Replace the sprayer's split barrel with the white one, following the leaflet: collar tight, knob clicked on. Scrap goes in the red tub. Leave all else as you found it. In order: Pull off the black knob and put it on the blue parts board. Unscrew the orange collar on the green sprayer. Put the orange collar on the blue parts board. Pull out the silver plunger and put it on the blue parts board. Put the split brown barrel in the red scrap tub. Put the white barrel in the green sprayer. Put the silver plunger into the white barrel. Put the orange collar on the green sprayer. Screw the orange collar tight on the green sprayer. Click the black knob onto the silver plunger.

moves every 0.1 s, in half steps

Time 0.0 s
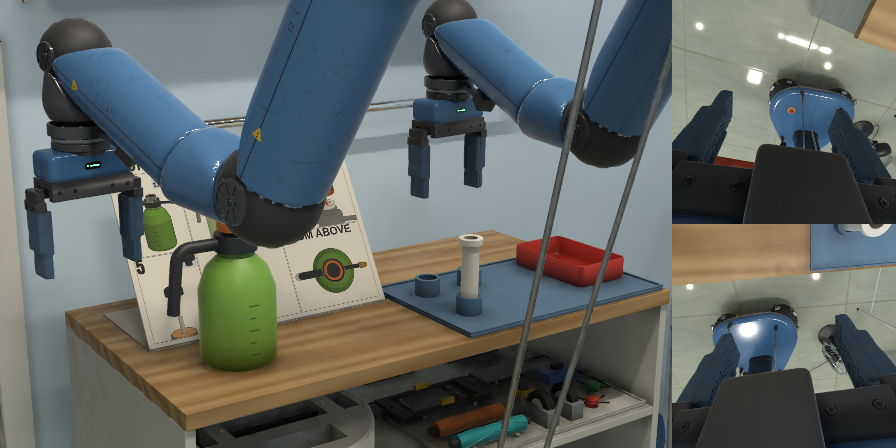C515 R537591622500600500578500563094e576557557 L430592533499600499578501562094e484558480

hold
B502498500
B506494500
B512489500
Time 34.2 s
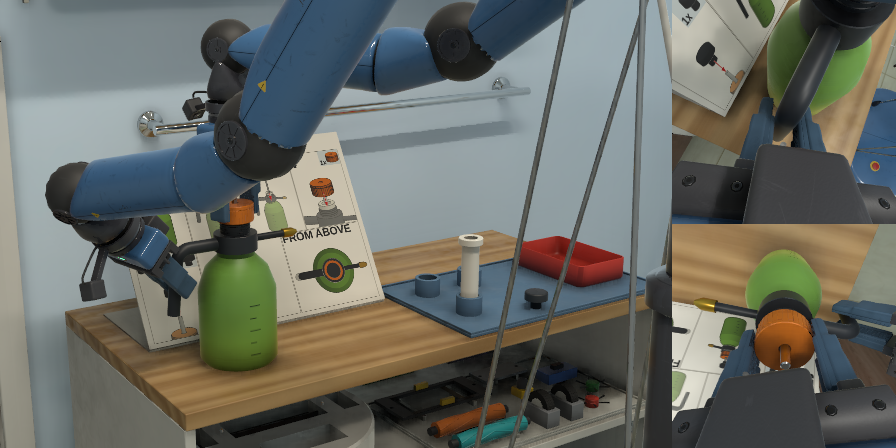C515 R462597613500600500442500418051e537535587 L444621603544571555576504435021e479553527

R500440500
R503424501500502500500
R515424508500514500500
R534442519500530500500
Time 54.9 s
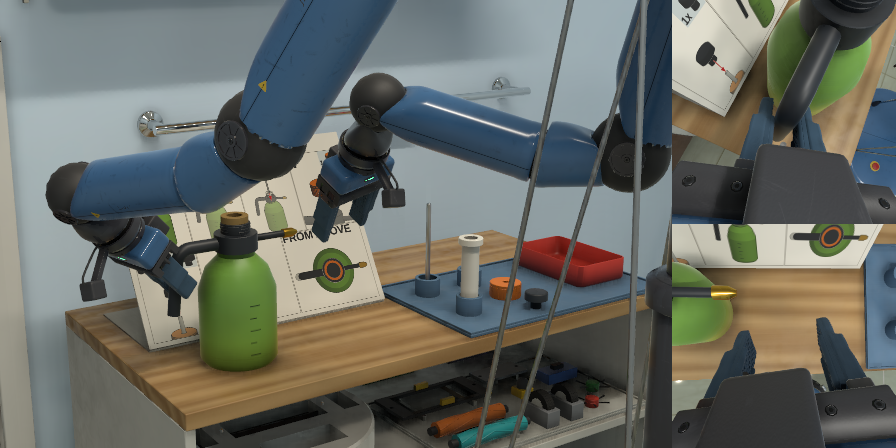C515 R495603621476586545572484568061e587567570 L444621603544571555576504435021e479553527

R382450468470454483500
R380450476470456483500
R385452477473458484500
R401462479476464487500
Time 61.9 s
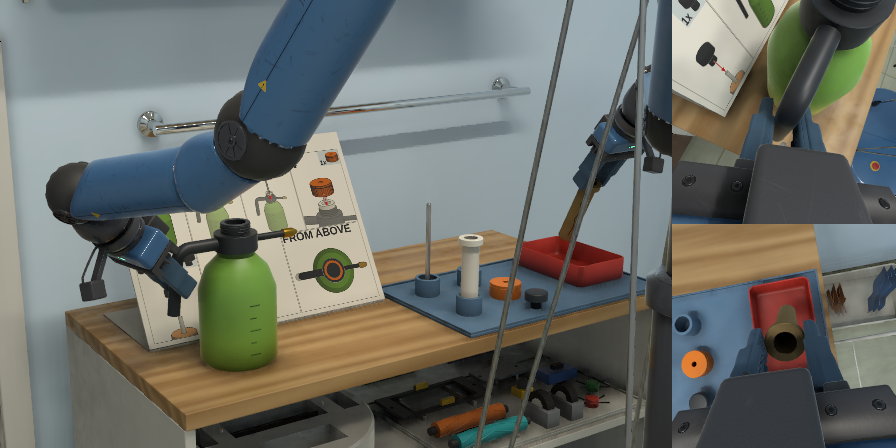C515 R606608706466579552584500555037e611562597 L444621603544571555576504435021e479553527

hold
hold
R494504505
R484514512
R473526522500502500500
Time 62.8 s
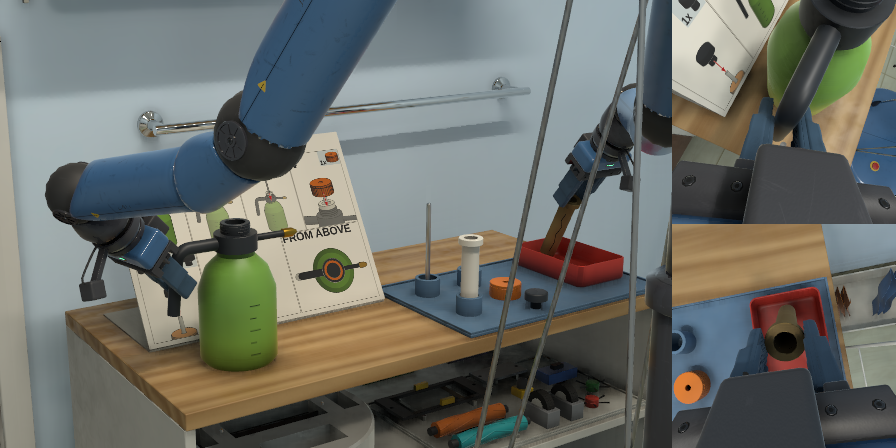C515 R599618712467579552585500553037e609560603 L444621603544571555576504435021e479553527

R509526482
R518528469
R523536460
R524548462
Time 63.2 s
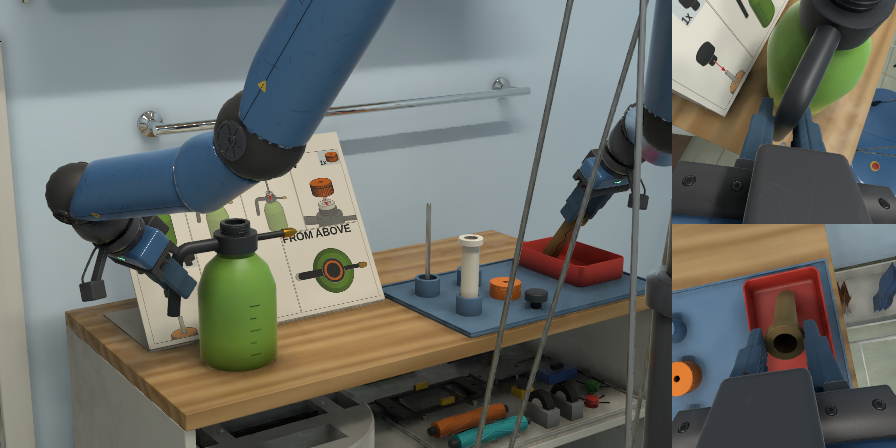C515 R602624706467578553585500553038e610562598 L444621603544571555576504435021e479553527

R520554468
R515556475
R509554482
R508548489
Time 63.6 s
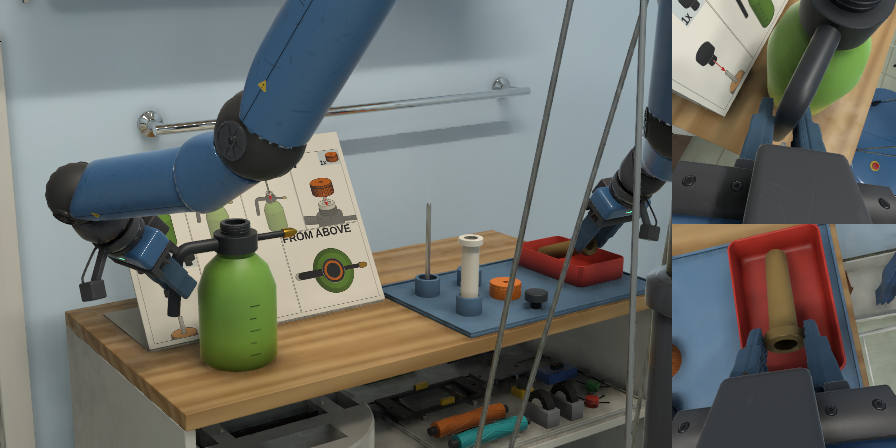C515 R606636701467578553585500553038e610563596 L444621603544571555576504435021e479553527

R505540496
R502532499
R501526497
R500514500
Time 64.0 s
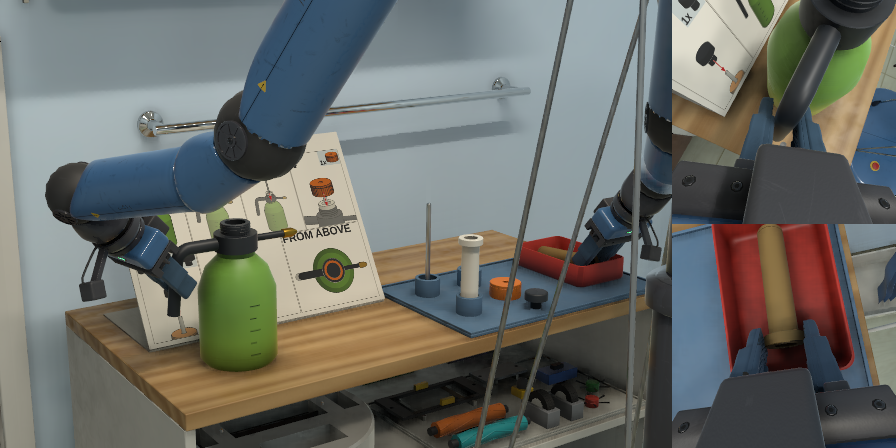C515 R606643700467578553585500553037e611562599 L444621603544571555576504435021e479553527

R500504500
hold
hold
R500502500500500500523
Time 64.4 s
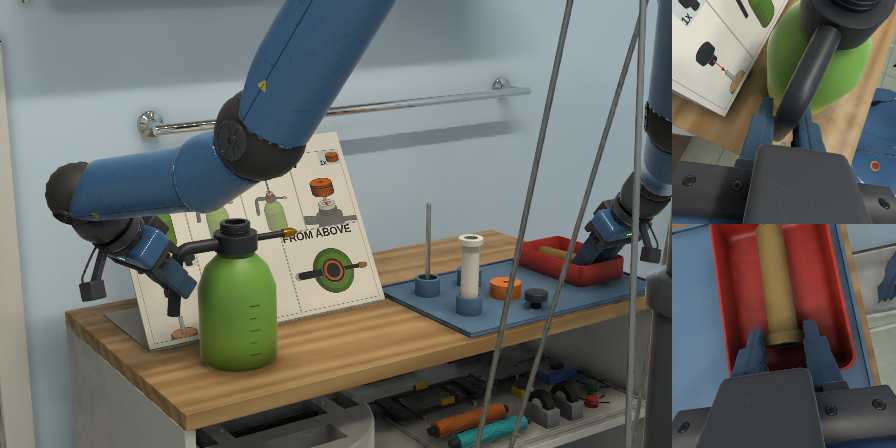C515 R606643700467578553585500553037e611561599 L444621603544571555576504435021e479553527

hold
R500500500
hold
hold
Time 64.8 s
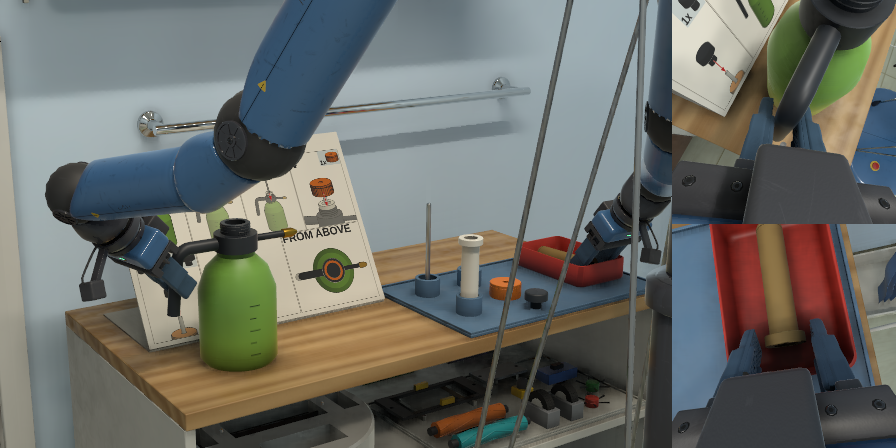C515 R606643700467578553585500553056e611561599 L444621603544571555576504435021e479553527

hold
R500496500
R505478496
R506456486
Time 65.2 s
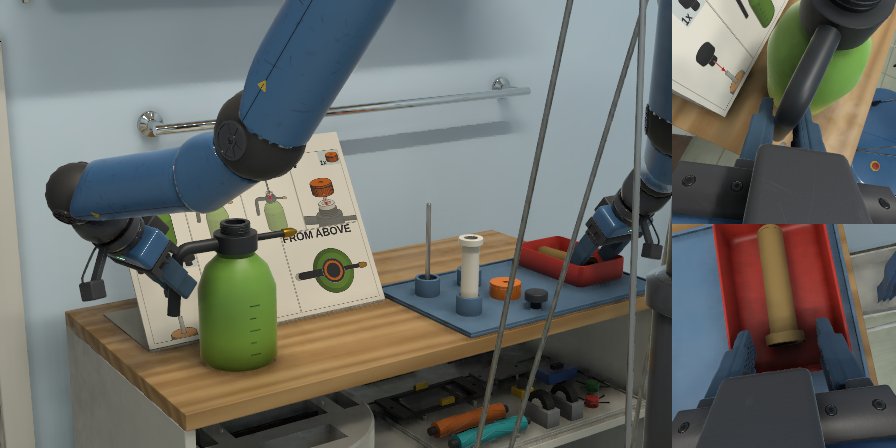C515 R607640699467578553585500553060e611562598 L444621604544571555576504435021e479553527

R493438472496500497500
R474430459493500495500
R445436445488500493500
R418446435482500491500
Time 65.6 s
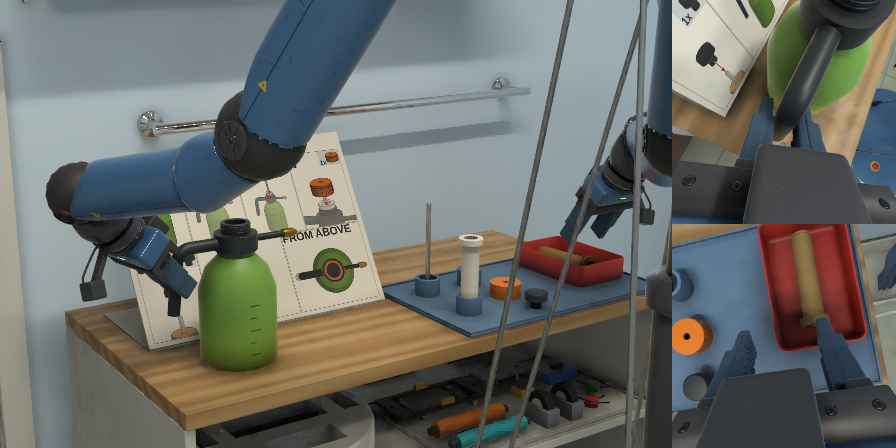C515 R599626689471583547585500553060e607566585 L444621603544571555576504435021e479553527

R401456432481502489500
R396464432481502489500
R395468433480500490500
R396470435480500490500
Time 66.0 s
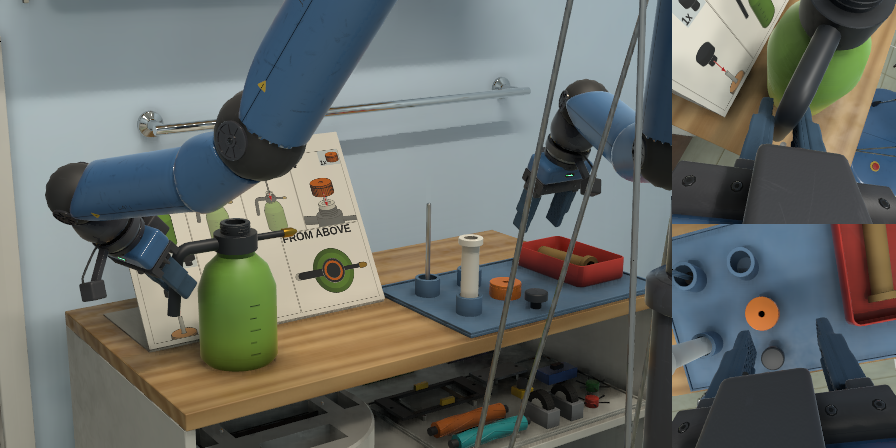C515 R576618675479591535586500552060e602568576 L444621603544571555576504435021e479553527

R395470433479502488500
R399472433479502488500
R408478442482500491500
R422484453486500494500
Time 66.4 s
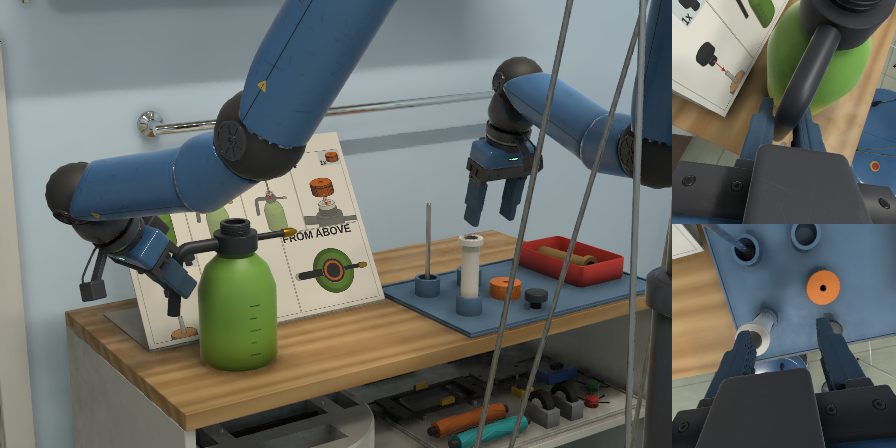C515 R555612662487597522586500550060e598568577 L444621603544571555576504435021e479553527

R447498468489500496500
R471508481492500497500
R487508491
hold
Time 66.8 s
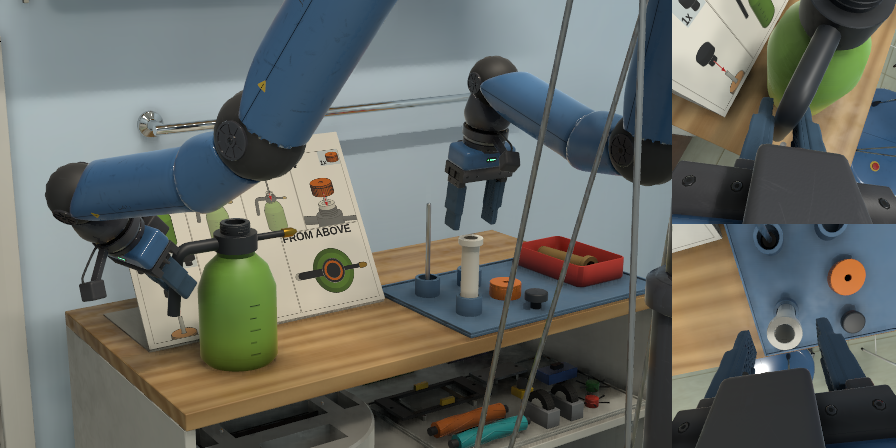C515 R550613658490598518587500550060e595567579 L444621603544571555576504435021e479553527

hold
hold
R498512501500500500492
R498526501
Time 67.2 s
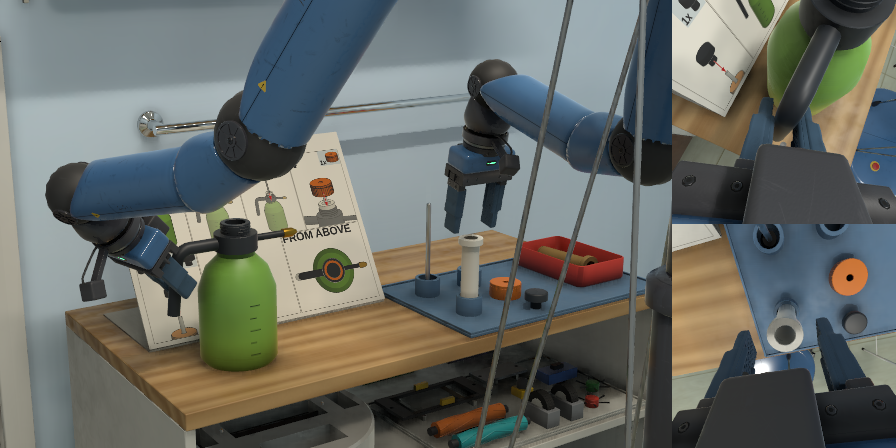C515 R549615658489598518587500550060e595567579 L444621603544571555576504435021e479553527

R497530499
R499526498
R500514500
R500504500
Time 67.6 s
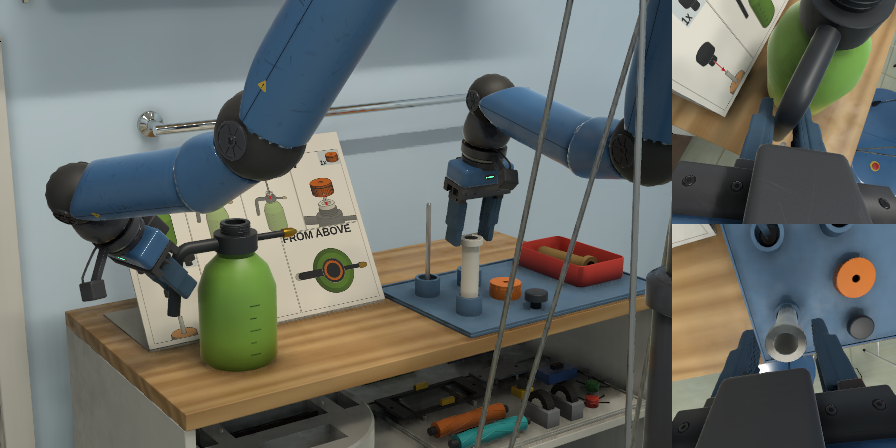C515 R549620658489598518586500550052e596567579 L444621603544571555576504435021e479553527

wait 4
R500498500500500500460
R500498500500500500460
R500500500500500500460
R500500500500500500460
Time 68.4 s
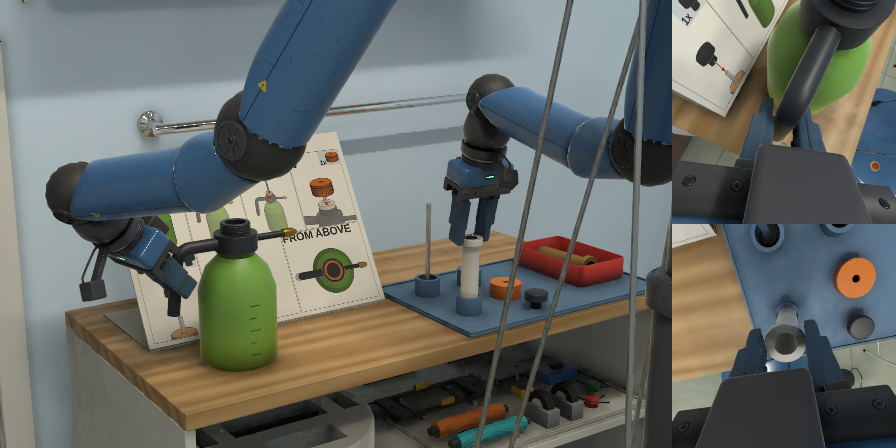C515 R549620658489598518586500550038e596567579 L444621603544571555576504435021e479553527

R500500500500500500461
hold
R500492500
R500480500
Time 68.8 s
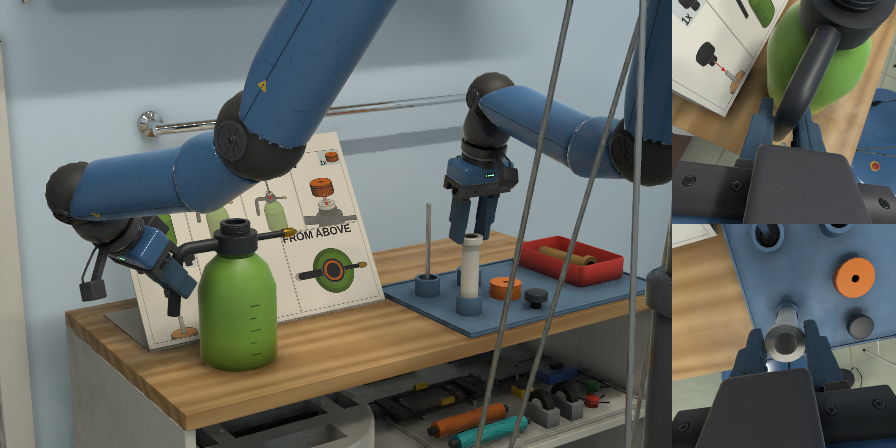C515 R549619658489598518586500550038e596567579 L444621603544571555576504435021e479553527

R500460500
R501436497
R493416495500498500500
R476402487500494500500
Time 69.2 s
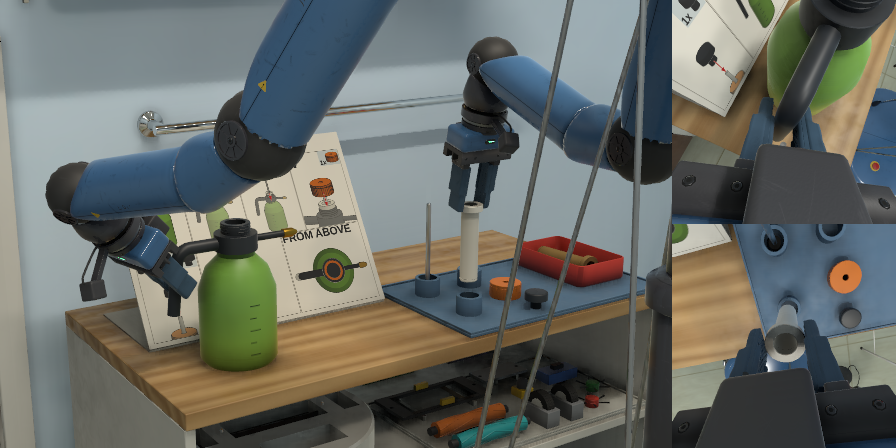C515 R548603657489598518586500551038e595567580 L444621603544571555576504435021e479553527

R450400475500488500500
R422412462500482500500
R402428452501478502500
R392442445504474505500
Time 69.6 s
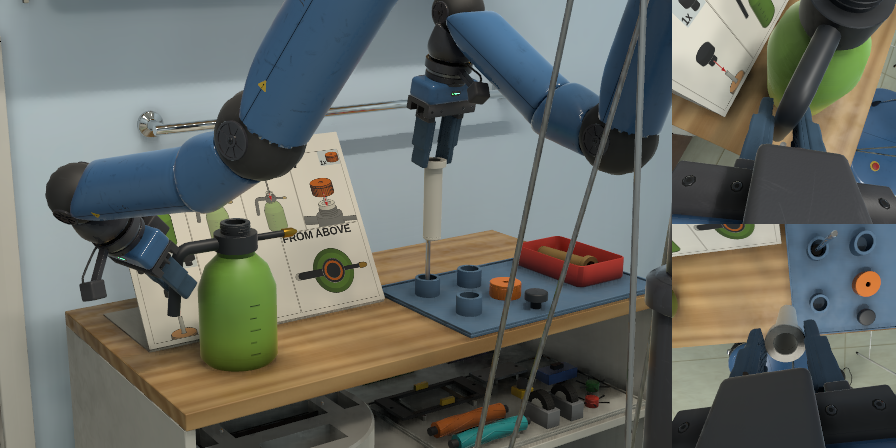C515 R530585649486597518578500563038e587565585 L444621603544571555576504435021e479553527

R386452444508474507500
R386460444506474508500
R386464444503472505500
R386468442502472504500
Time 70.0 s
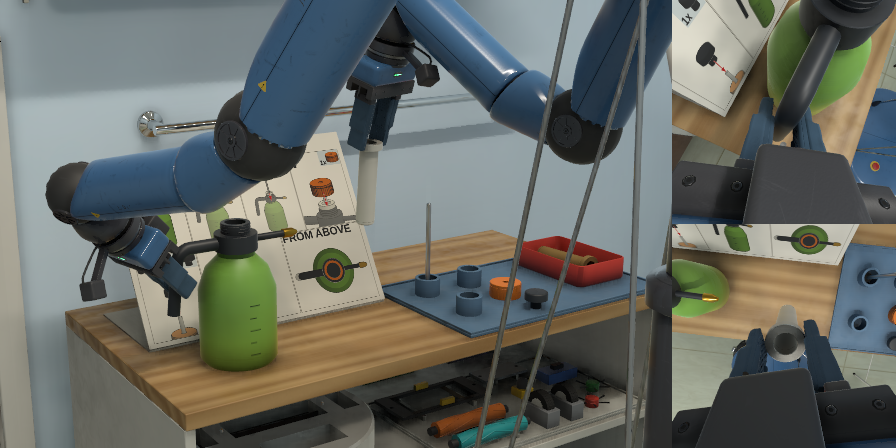C515 R505577636478596518563500577038e576562586 L444621603544571555576504435021e479553527

R387468441501474502500
R388466438498474501500
R388466438496474497500
R390468437497474493500
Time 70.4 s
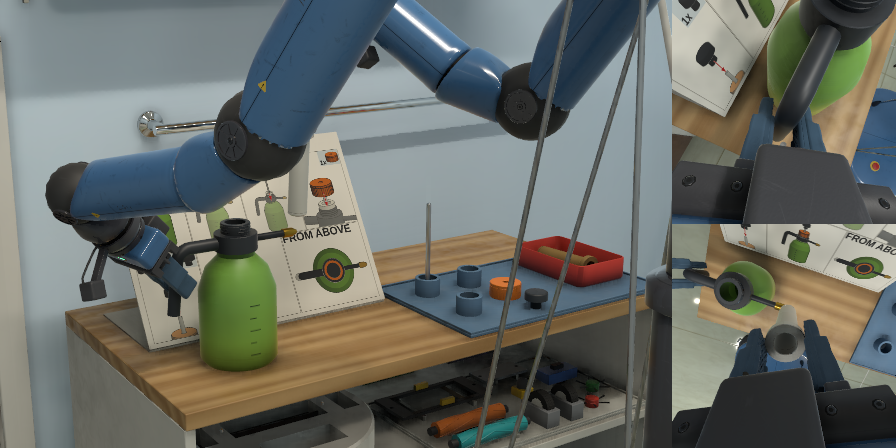C515 R481570623477596513547500588038e559554586 L444621603544571555576504435021e479553527

R398472440496474491500
R411480449497478493500
R434490465496484497500
R462504481497490499500
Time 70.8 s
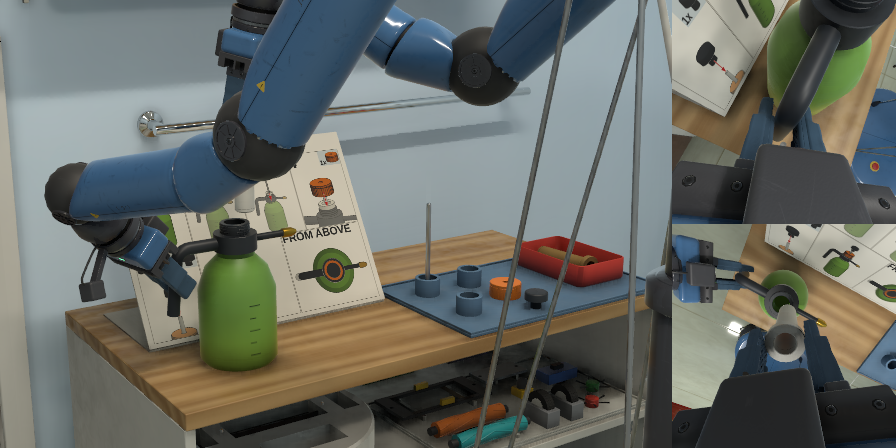C515 R463566614480598507534500594038e544543586 L444621603544570555576504435021e479553527

R482510491
hold
R500500500
hold
hold
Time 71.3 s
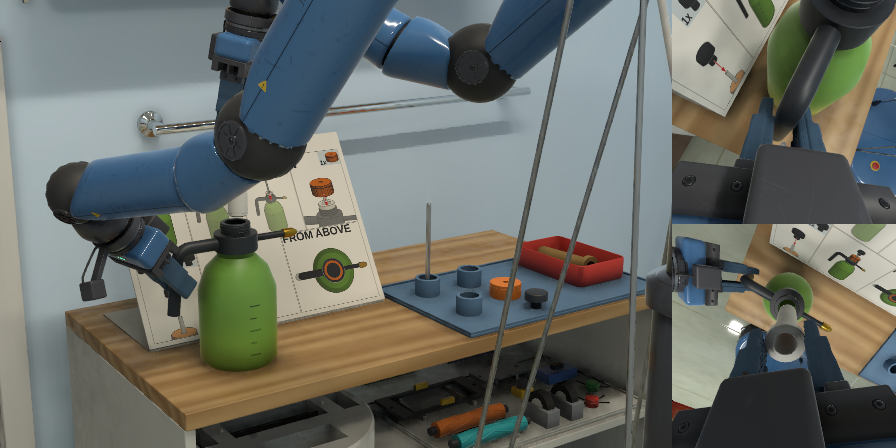C515 R462568613480598506533500595038e543542585 L444621603544571555576504435021e479553527

R496500502
R495502503
R495502503
R496502502
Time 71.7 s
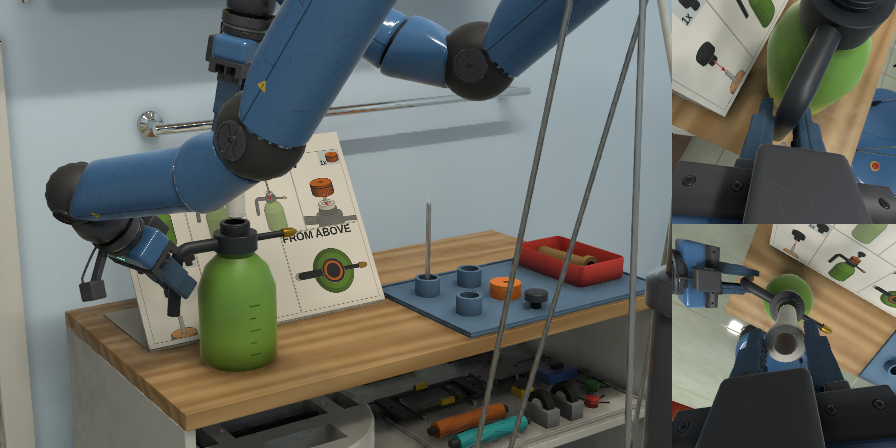C515 R461568613480598506533500594038e542541585 L444621603544571555576504435021e479553527

R498502501
R499506498
R499514498
R500522500
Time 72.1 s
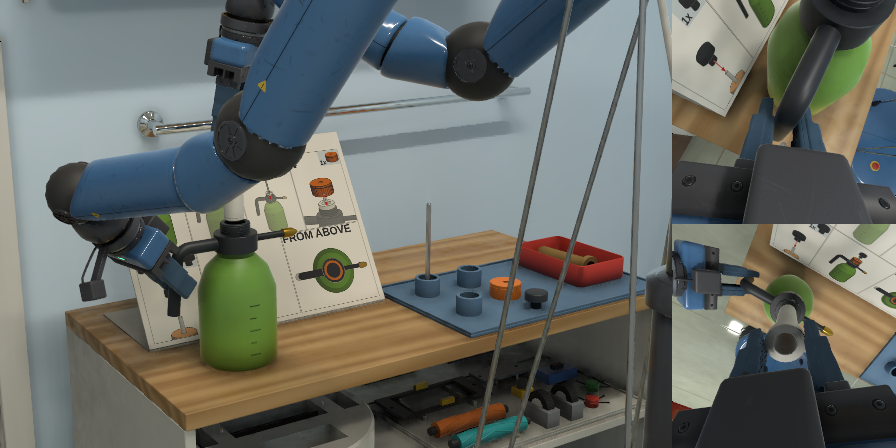C515 R460570613480598506533500594038e542541585 L444621603544571555576504435021e479553527

R500516500
hold
hold
R502514499
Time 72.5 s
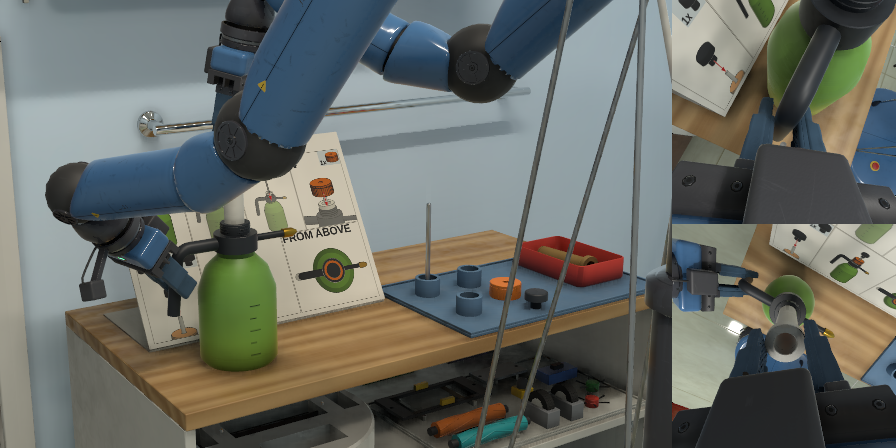C515 R460572613480598506533500594038e543542585 L444621603544571555576504435021e479553527

R500532500
R500552500
R500566500
R500574500
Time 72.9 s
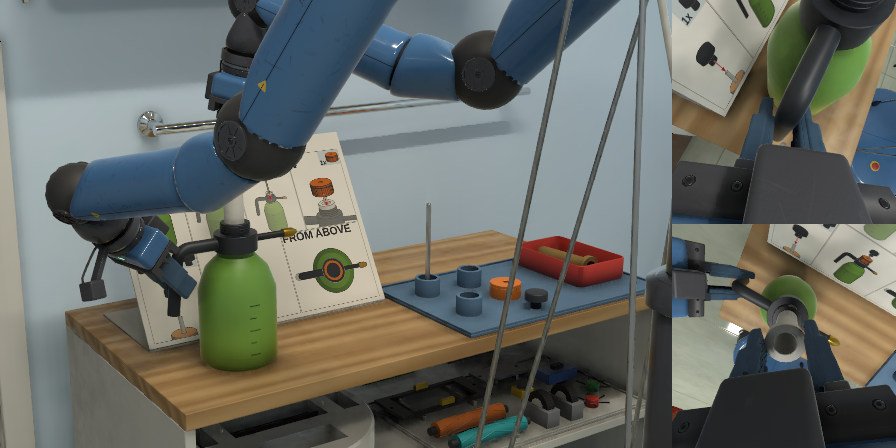C515 R460583613480598506533500594038e545544584 L444621603544571555576504435021e479553527

R500572500501498502500
R500560500
R500544500
R500528500
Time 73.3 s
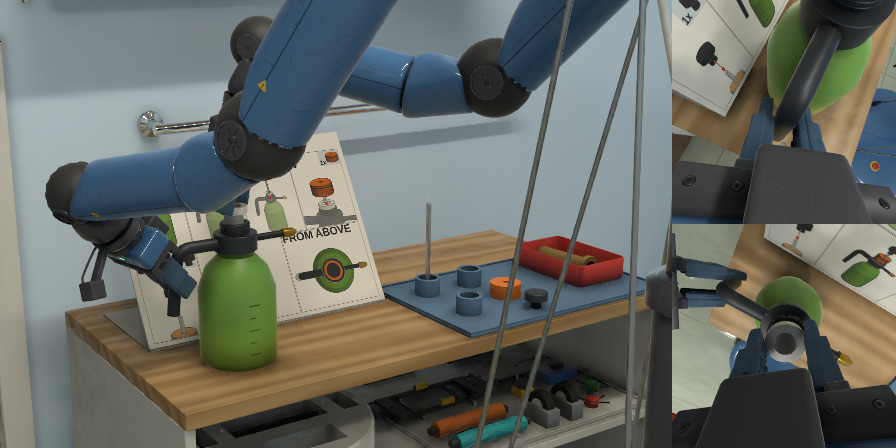C515 R460595613480598506532500595038e547546584 L444621603544571555576504435021e479553527

R500518500
R500510500
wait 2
R500500500
hold
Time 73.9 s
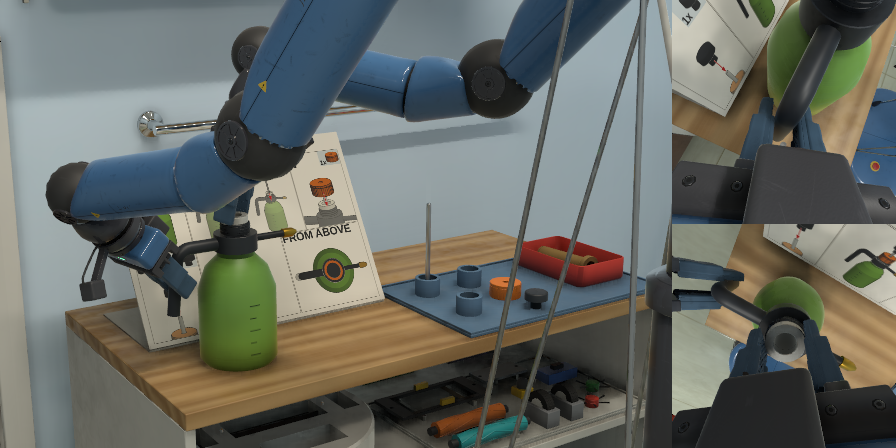C515 R460599613480598506532500595038e548546584 L444621603544571555576504435021e479553527

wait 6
R500500500500500500518
hold
hold
hold
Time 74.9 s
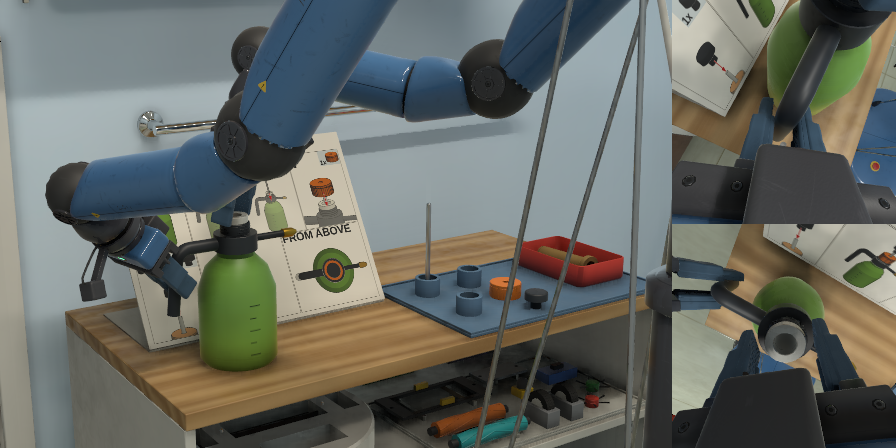C515 R460599614480598506532500595056e548546584 L444621603544571555576504435021e479553527

R500496500
R500486500
R504478503500502500500
R516474515500506500500
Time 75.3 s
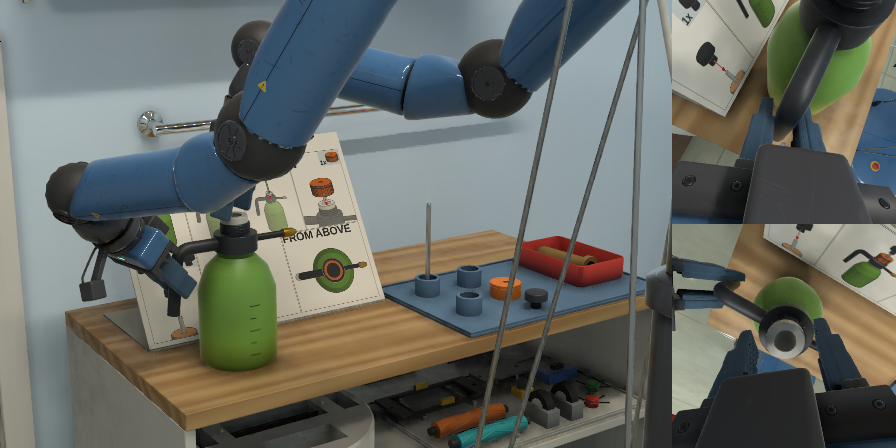C515 R461596614480598507532500595056e548546584 L444621603544571555576504435021e479553527

R535476532500510500500
R560490556500516500500
R582506574499520498500
R591516583499524498500
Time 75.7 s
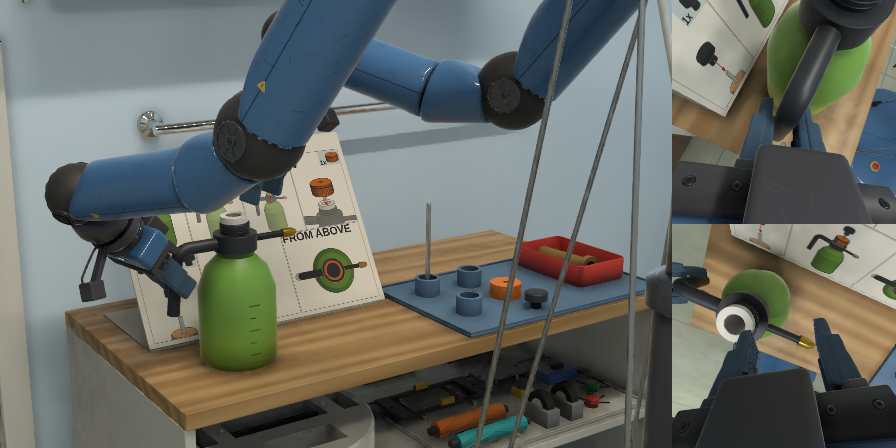C515 R473594625481598509543500590056e555551587 L444621603544571555576504435021e479553527

R593520584500526500500
R592520585502526499500
R592520585502526499500
R591522583500524500500
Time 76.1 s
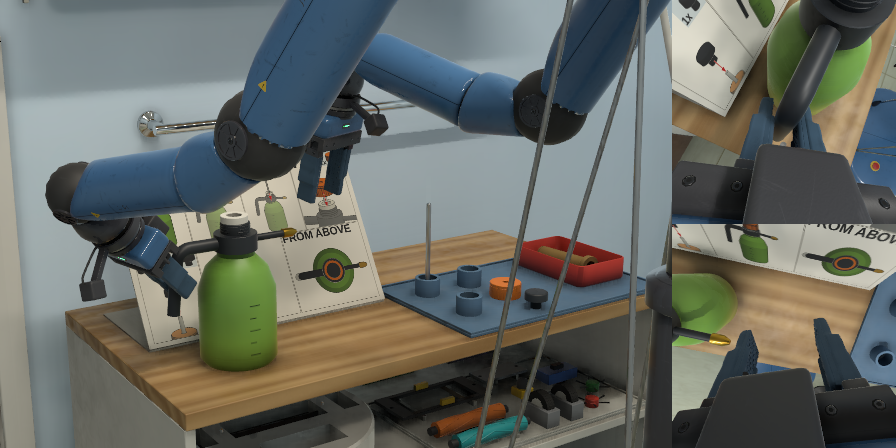C515 R493598644483598513560500580056e567557591 L444621603544571555576504435021e479553527

R593524582500524500500
R593522584502526499500
R592520585502526499500
R592522587499526498500
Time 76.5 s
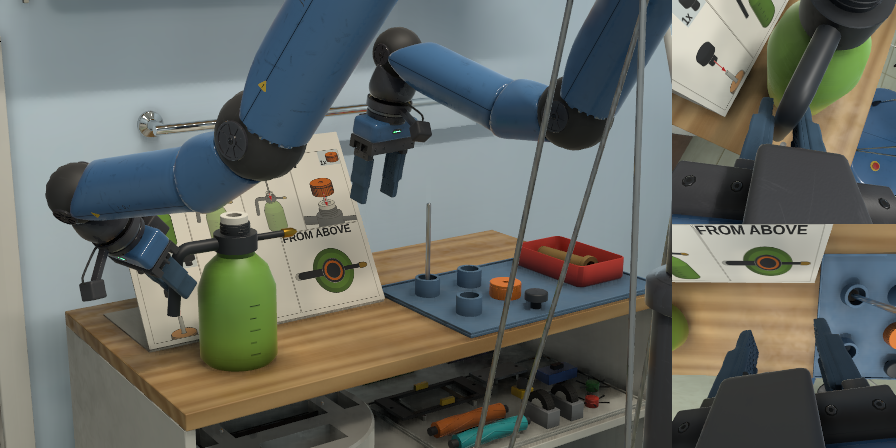C515 R514603662485598516574501567056e576559595 L444621603544571555576504435021e479553527

R591520583499524498500
R578516571502520499500
R563514557502518499500
R543508539502512499500
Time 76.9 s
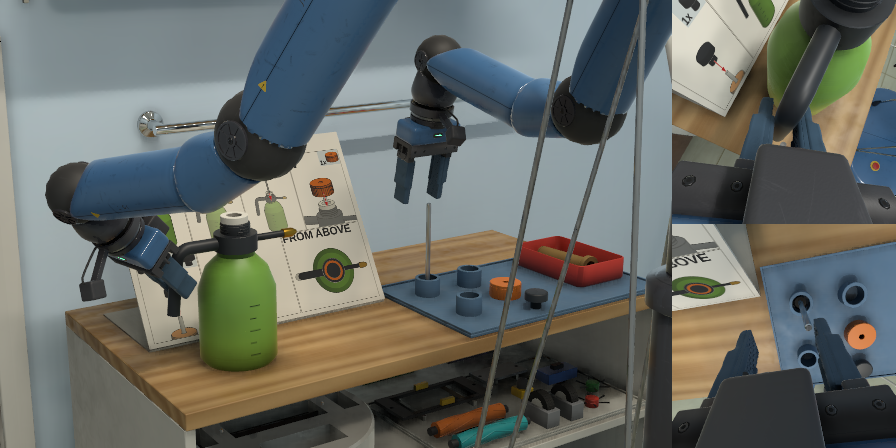C515 R532608678488598517584501554056e581558600 L444621603544571555576504435021e479553527

R525504524502506499500
R511500508500504500500
R503500501500502500500
hold
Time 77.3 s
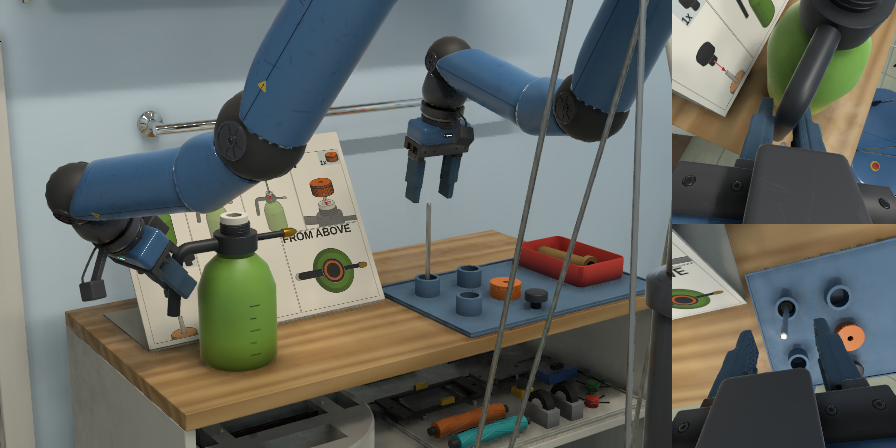C515 R535608681489598518586500551056e582558602 L444621603544571555576504435021e479553527

hold
R499510498500500500470
R499520498
R497532499
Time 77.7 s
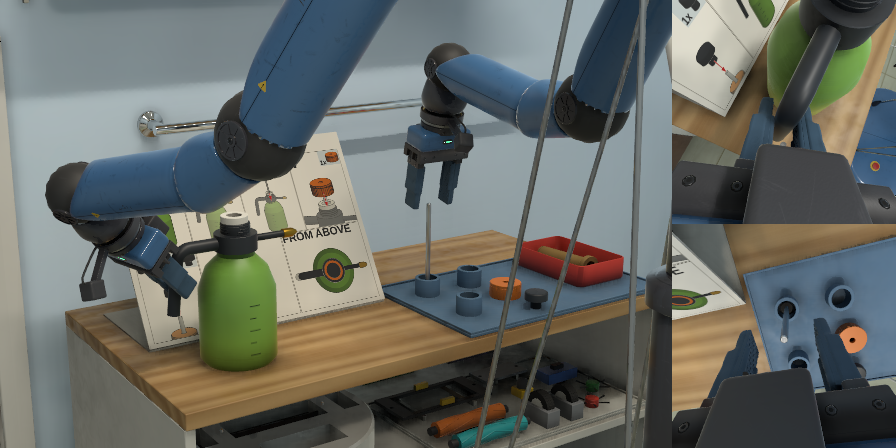C515 R535611681489598518586500551056e582558601 L444621603544571555576504435021e479553527

R498536501
R498530501
R500520500
R500510500
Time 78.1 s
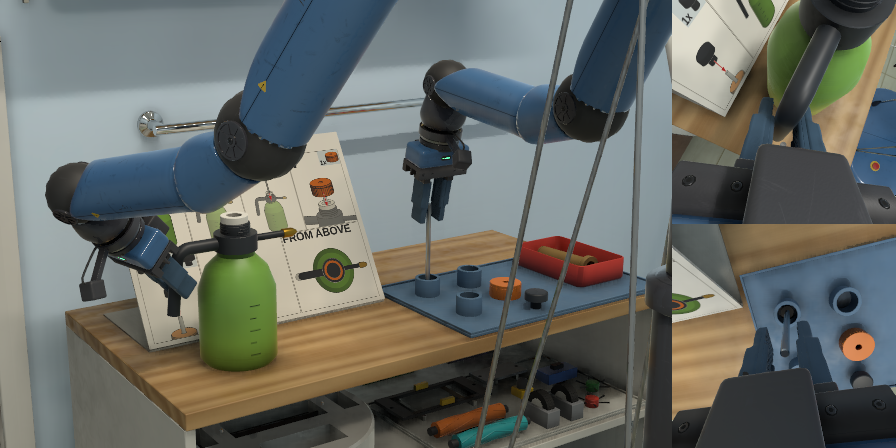C515 R534617681489598518586500551026e582558602 L444621603544571555576504435021e479553527

hold
hold
R500498500500500500474
hold
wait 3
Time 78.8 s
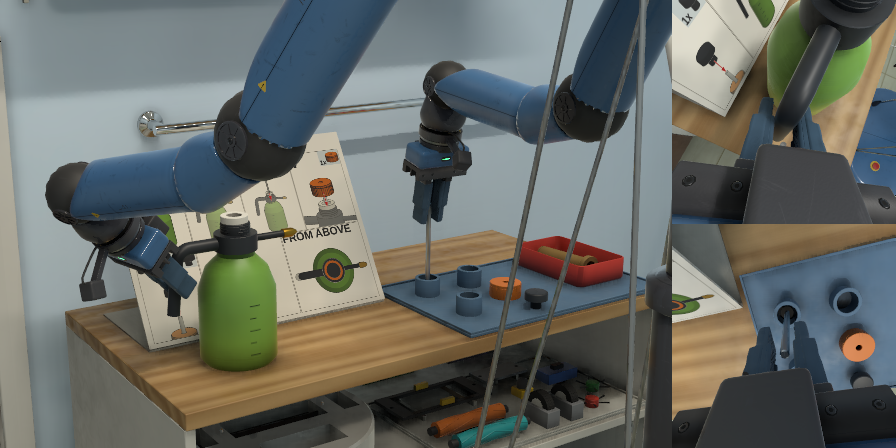C515 R534617681489598518586500551014e582558602 L444621603544571555576504435021e479553527

hold
hold
hold
hold
R499492498
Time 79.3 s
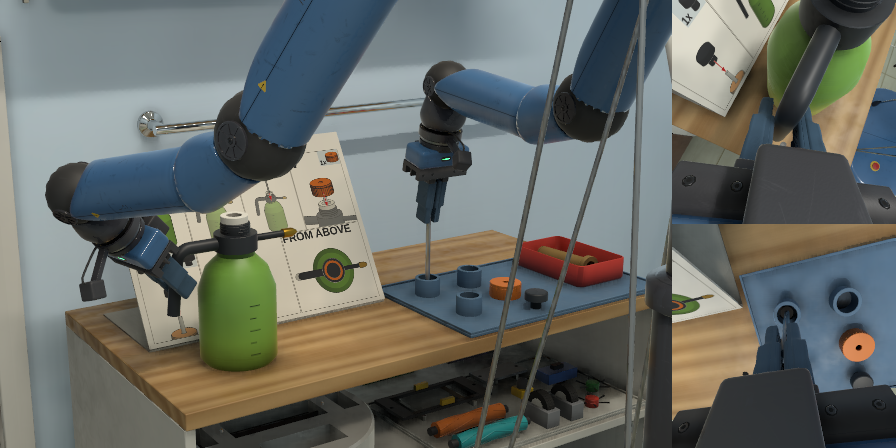C515 R534617681489598518586500551007e582558602 L444621603544571555576504435021e479553527

R499482498
R500466500
R499448498
R485420487500496500500
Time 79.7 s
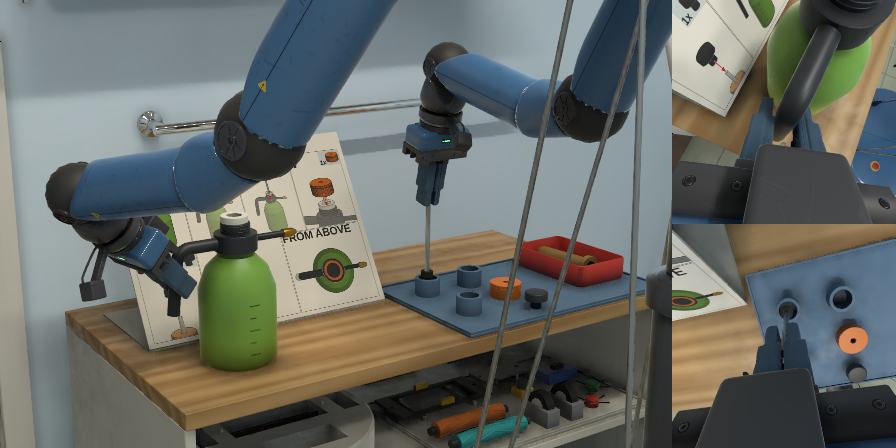C515 R534608680489598518586500552007e582558601 L444621603544571555576504435021e479553527

R469400473500490500500
R450402451499486498500
R431414431499482498500
R419430419500476500500
